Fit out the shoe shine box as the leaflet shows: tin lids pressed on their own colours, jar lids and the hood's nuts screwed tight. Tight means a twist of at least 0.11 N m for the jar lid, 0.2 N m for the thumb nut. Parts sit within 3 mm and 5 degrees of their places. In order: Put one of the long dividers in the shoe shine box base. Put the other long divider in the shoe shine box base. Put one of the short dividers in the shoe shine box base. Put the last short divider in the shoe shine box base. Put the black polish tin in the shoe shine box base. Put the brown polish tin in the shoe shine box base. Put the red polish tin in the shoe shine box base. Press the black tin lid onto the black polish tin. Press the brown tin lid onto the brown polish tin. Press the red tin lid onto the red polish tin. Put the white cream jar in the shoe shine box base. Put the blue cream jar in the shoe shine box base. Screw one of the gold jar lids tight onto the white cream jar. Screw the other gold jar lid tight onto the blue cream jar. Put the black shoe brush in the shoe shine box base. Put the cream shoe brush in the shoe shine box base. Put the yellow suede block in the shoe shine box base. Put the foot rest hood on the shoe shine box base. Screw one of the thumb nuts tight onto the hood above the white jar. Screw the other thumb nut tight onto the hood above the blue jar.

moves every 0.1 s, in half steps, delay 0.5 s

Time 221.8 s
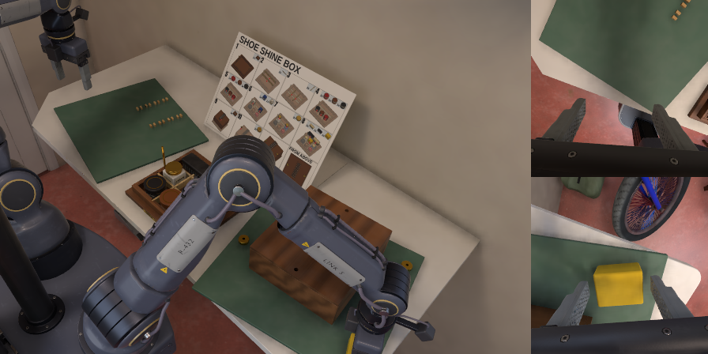C545 R562718354500600500471500404074e500615372 L384674508500600500590500457080e353601438

R497498500500500500460
R499498499500500500460
R499498499500500500490
R499500499500500500490
R499500499501500499490
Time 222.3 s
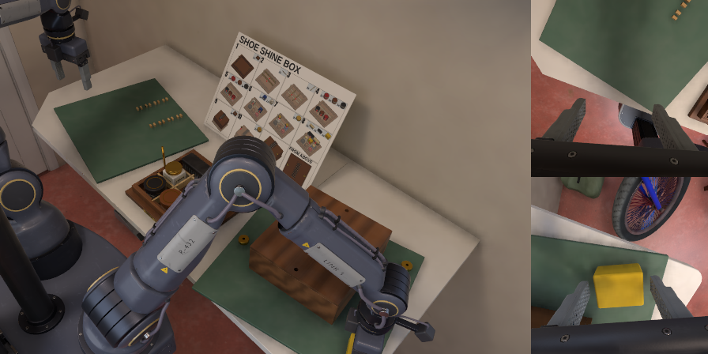C545 R562718354500600500471500404066e500615372 L384674508500600500590500457080e353601438

R499498499
R499498499500500500500
hold
hold
hold
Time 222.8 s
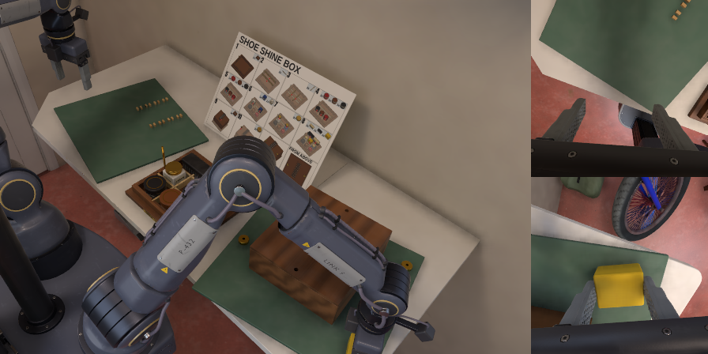C545 R562718354500600500471500404055e500615372 L384674508500600500590500457080e353601438

R497482497
R496462499
R491440506500498500500
R487422513500496500500
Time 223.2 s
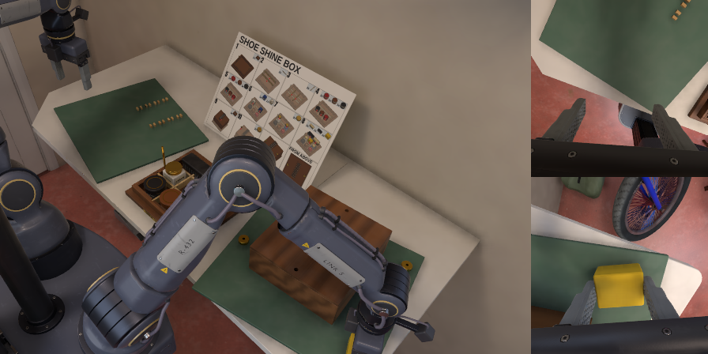C545 R562718354500600500471500404055e500615372 L384674508500600500590500457080e353601438

R480412522500494500500
R470410535500490500500e439464484
R455420552500484500500
R443436564501480501500
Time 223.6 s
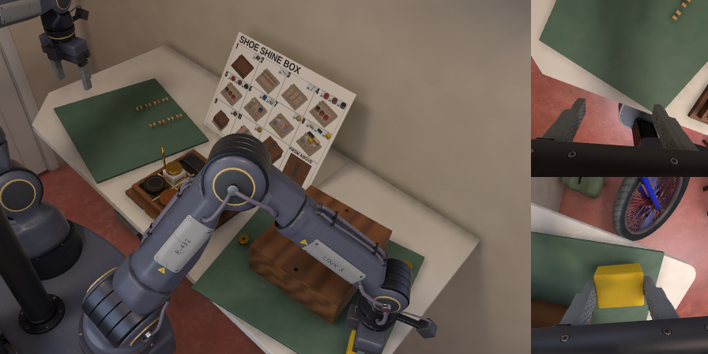C545 R562713354500600500471500404055e498613371 L384674508500600500590500457080e353601438

R432464574500478503500
R425488578499478501500
R425498575500478500500e452486482
R425498572501476501500e456490484
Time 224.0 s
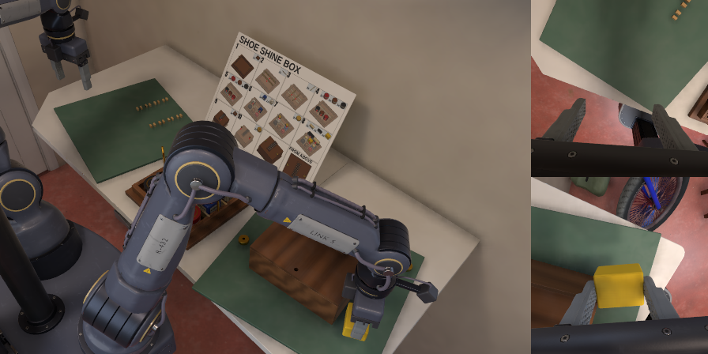C545 R555692362501600500479500402055e482603366 L384674508500600500590500457080e353601438

R428498567501476501500e466494488
R431500570500476500500
R430502574500476500500
R430500577501476501500
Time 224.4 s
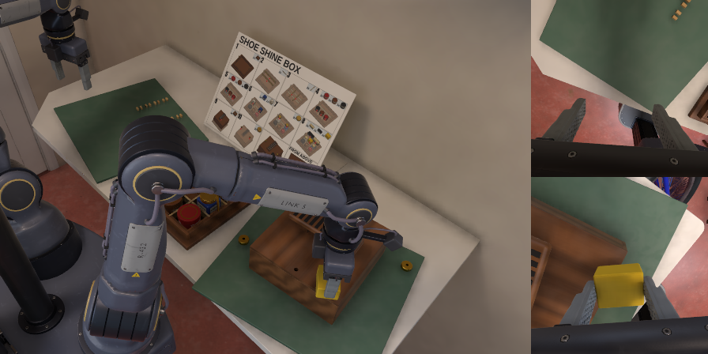C545 R542688377501600500493500400055e473599361 L384674508500600500590500457080e353601438

R430498577501476501500
R428498578500476500500
R427498580500476500500
R422498581501478501500
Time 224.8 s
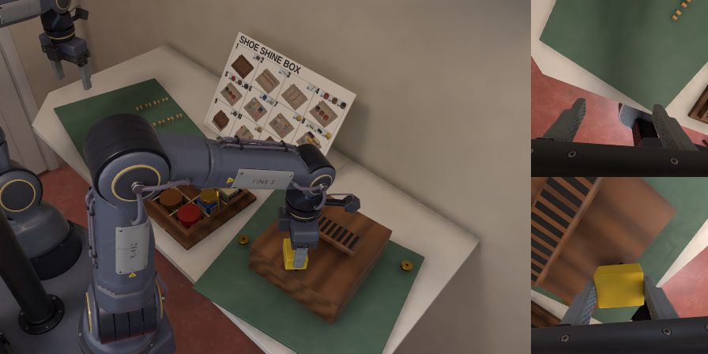C545 R526688393501600500512500401055e464597358 L384674508500600500590500457080e353601438

R424502580501476501500e467504538
R427502577501476501500
R430500574501476501500
R430496571503476500500
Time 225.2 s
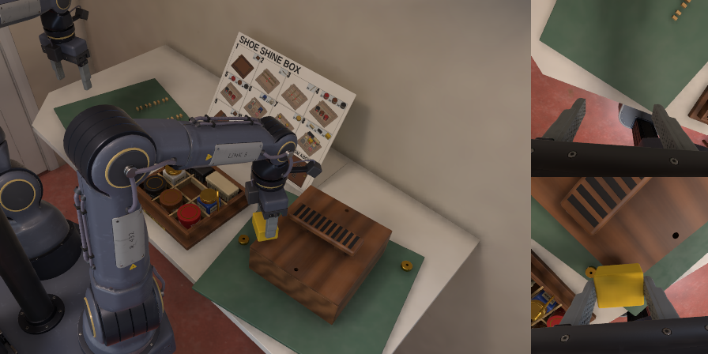C545 R510688411501600499530499405055e458597362 L384674508500600500590500457080e353601438

R428494573503476500500
R427496574500476500500
R430508574500478500500e467520552
R430522571501478501500e467524555
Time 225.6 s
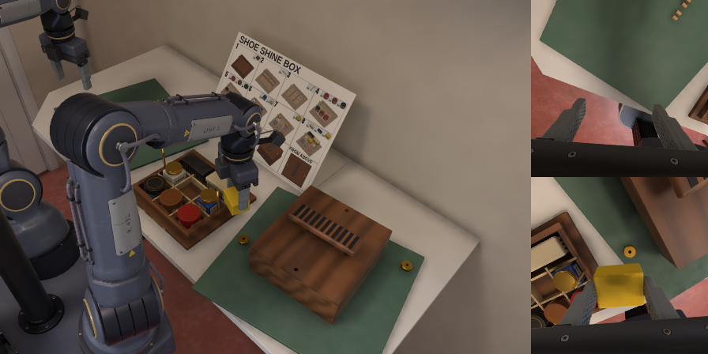C545 R494688428500600500546499411055e451598371 L384674508500600500590500457080e353601438

R440538561501480501500
R453550552501484501500
R467556535503488500500
R481554518503492500500
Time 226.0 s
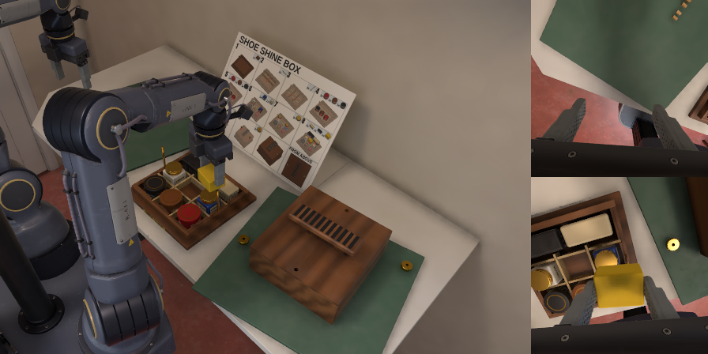C545 R478688445501600500562499421055e445600379 L384674508500600500590500457080e353601438

R491546506
R499538499
R500532497
R501522496
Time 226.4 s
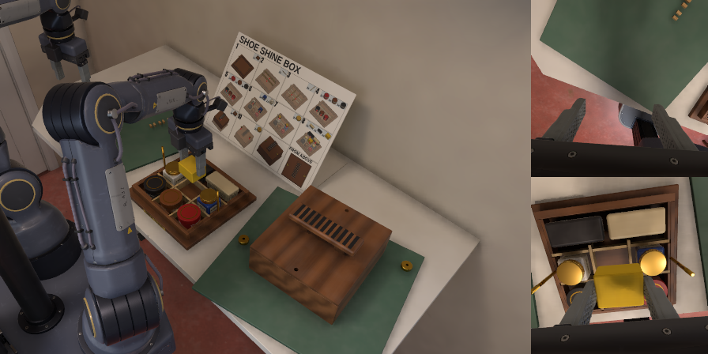C545 R466698458500600500572500430055e439606391 L384674508500600500590500457080e353601438

R501510496
hold
hold
hold
